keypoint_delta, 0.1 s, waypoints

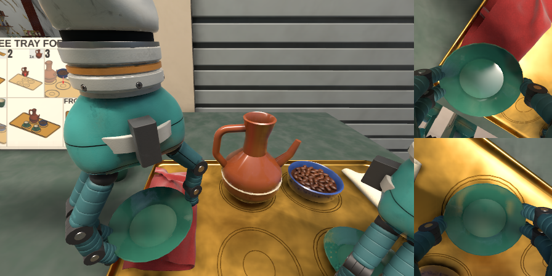R 202 237 107, 0 100 0, -82 0 -58, 82, tips 0 -50 146, 12 48 147, -12 49 147. L -61 177 127, 0 100 -1, 81 0 58, 81, tips 0 50 146, 12 -48 147, -12 -49 147. Base. Head 0 30. Camera 260, 0 50 87, 100 0 0

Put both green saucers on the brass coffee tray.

R501501500486501493510500507t500499500i500500501m500500501 L500500499488499494512500510t500487500i500510500m500511500 B500500500 E504495
